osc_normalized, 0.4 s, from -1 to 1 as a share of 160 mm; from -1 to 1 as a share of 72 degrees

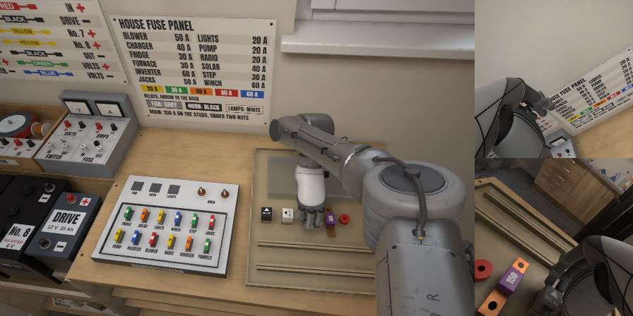R 629 -348 43, 0 0 -100, -100 6 0, 32, tips 15 27 134, 26 75 135, 6 75 135, -11 43 72. L 688 69 619, 0 0 -100, -100 0 0, 104, tips 9 10 133, 25 -112 135, 7 -113 135, -11 -113 131. Base. Camera 257 -187 711, 65 4 -76, 2 -100 -3

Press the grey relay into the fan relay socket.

[0.000, 0.000, 0.000, 0.000, 0.000, 0.000, 0.59, 0.008, 0.016, 0.001, 0.000, -0.037, 0.001, 0.004, -0.029, 0.000, 0.000, 0.000, 0.000, 0.000, 0.000, 0.000, 0.000, 0.000, 0.000, -1.00, 0.000, 0.000, 0.000, 0.000, 0.000, 0.000, 0.000, 0.000, 0.000, 0.000, 0.000, 0.000, 0.000, 0.000, 0.000]
